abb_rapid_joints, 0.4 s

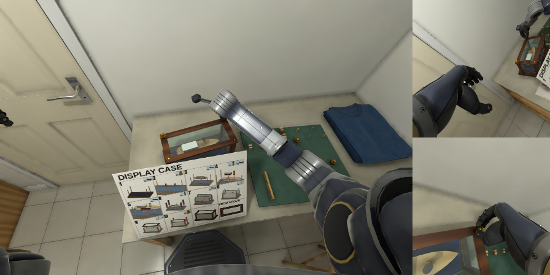R joints 26 42 -65 79 3 -81 65, 585 -158 978, 3 -1 -100, 89 -45 3, 8, tips 14 36 123, 23 56 123, 6 62 124, -10 43 56, -22 42 50. L joints 94 67 -45 102 99 -94 -28, 373 413 1260, 18 -11 -98, -85 49 -21, 66, tips 15 -6 125, 21 -87 125, 4 -87 125, -12 -88 122, -27 -89 109. Torso joints 729. Base. Head -9 56. Camera 97 -8 1578, 55 -8 -83, -15 -99 0
T_ROB_R: MoveAbsJ [25.7,42.4,-64.6,79.0,3.2,-81.0,64.9], vmax, fine, tool0;
T_ROB_R: g_MoveTo 7.9;
T_ROB_R: Set_thumb [14.3,36.1,122.6];
T_ROB_R: Set_index [23.0,56.4,123.2];
T_ROB_R: Set_middle [5.7,61.6,123.6];
T_ROB_R: Set_ring [-10.1,43.3,55.6];
T_ROB_R: Set_little [-22.0,41.9,50.5];
T_ROB_L: MoveAbsJ [94.3,67.1,-45.2,101.5,98.9,-94.1,-27.6], vmax, fine, tool0;
T_ROB_L: g_MoveTo 65.9;
T_ROB_L: Set_thumb [15.2,-6.4,124.8];
T_ROB_L: Set_index [21.5,-87.2,125.4];
T_ROB_L: Set_middle [4.1,-87.4,125.4];
T_ROB_L: Set_ring [-12.4,-87.7,121.6];
T_ROB_L: Set_little [-27.1,-88.7,109.3];
Set_torso [728.6];
Set_base [0.0,0.0,0.0];
Set_head [-8.5,56.5];

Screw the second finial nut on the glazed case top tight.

T_ROB_R: MoveAbsJ [26.7,42.2,-64.6,79.7,5.5,-80.2,61.6], vmax, fine, tool0;
T_ROB_R: g_MoveTo 0.0;
T_ROB_R: Set_thumb [17.0,53.5,115.6];
T_ROB_R: Set_index [21.6,50.3,120.8];
T_ROB_R: Set_middle [5.5,51.5,120.2];
T_ROB_R: Set_ring [-10.0,42.9,55.9];
T_ROB_R: Set_little [-21.2,41.0,51.0];
T_ROB_L: MoveAbsJ [94.2,67.3,-45.1,101.3,99.0,-94.1,-27.6], vmax, fine, tool0;
T_ROB_L: Set_index [21.5,-87.0,125.4];
T_ROB_L: Set_middle [4.1,-87.7,125.3];
T_ROB_L: Set_ring [-12.1,-88.1,121.6];
T_ROB_L: Set_little [-27.5,-89.7,109.0];
Set_torso [727.7];
